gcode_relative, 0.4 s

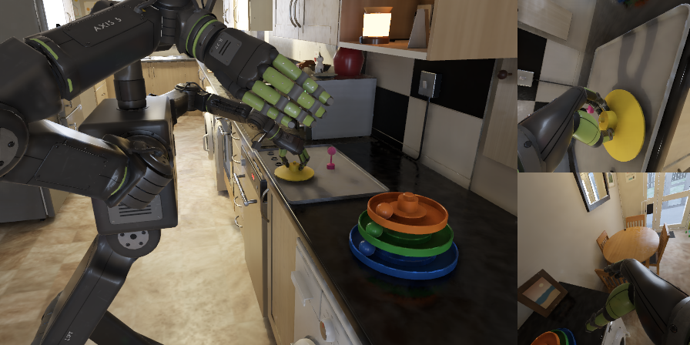R 293 -376 432, 79 6 -61, 8 -100 1, 96, tips 15 -12 123, 21 106 124, 4 106 125, -13 107 122, -28 104 102. L 503 339 47, 25 36 -90, -86 51 -3, 31, tips 15 -22 124, 24 -68 125, 6 -67 125, -10 -40 65, -22 -39 58. Base. Camera 128 -881 528, 18 91 -37, 98 -20 -1

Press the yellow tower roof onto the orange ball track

T1 G91 G1 X-0.3 Y-0.2 Z0.0
T2 G91 G1 X-0.7 Y-0.5 Z28.5 A0.0 B0.0 C0.0 S15.2
T2 M100 (thumb) -0.1 0.7 1.0
T2 M100 (index) -0.6 2.5 0.6
T2 M100 (middle) 0.4 1.8 0.2
T2 M100 (ring) 0.0 0.0 -2.6
T2 M100 (little) 0.3 -0.6 -2.4
